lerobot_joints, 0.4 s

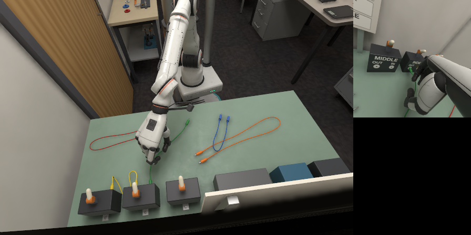R joints 30 7 105 -22 24 25, 632 -331 74, 22 -3 -98, 67 -72 17, 12, tips 25 43 155, 25 90 157, 9 62 105, -14 57 94, -31 55 85. Torso joints 287. Base. Camera 927 -283 748, -56 8 -82, 27 96 -9
{"j1.pos": 30.5, "j2.pos": 7.0, "j3.pos": 105.4, "j4.pos": -22.4, "j5.pos": 24.2, "j6.pos": 24.9, "grip.pos": 9, "thumb_x.pos": 24.7, "thumb_y.pos": 43.0, "thumb_z.pos": 154.5, "index_x.pos": 25.0, "index_y.pos": 90.4, "index_z.pos": 156.8, "middle_x.pos": 9.1, "middle_y.pos": 61.9, "middle_z.pos": 105.3, "ring_x.pos": -14.1, "ring_y.pos": 57.4, "ring_z.pos": 93.8, "little_x.pos": -30.6, "little_y.pos": 55.2, "little_z.pos": 84.6, "t1.pos": 287.1, "forward.pos": 0.0, "left.pos": 0.0, "turn_left.pos": 0.0}

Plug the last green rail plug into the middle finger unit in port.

{"j1.pos": 35.0, "j2.pos": 5.5, "j3.pos": 107.0, "j4.pos": 12.4, "j5.pos": 26.5, "j6.pos": -20.7, "grip.pos": 9, "thumb_x.pos": 24.7, "thumb_y.pos": 42.9, "thumb_z.pos": 154.5, "index_x.pos": 25.0, "index_y.pos": 90.4, "index_z.pos": 156.7, "middle_x.pos": 9.0, "middle_y.pos": 62.1, "middle_z.pos": 104.8, "ring_x.pos": -14.1, "ring_y.pos": 57.5, "ring_z.pos": 93.8, "little_x.pos": -30.3, "little_y.pos": 55.2, "little_z.pos": 84.8, "t1.pos": 287.1, "forward.pos": 0.0, "left.pos": 0.0, "turn_left.pos": 0.0}
